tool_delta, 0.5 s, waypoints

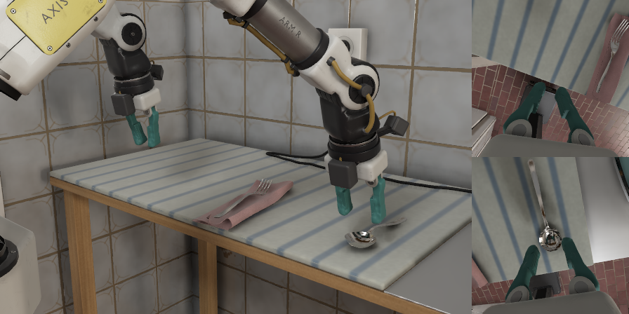R 178 257 719, 20 95 22, 75 0 -67, 36. L -164 199 942, 13 97 20, 82 0 -57, 16. Camera 320, 0 24 97, 100 1 0

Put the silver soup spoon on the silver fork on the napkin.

R500500500 L483440477499496502500
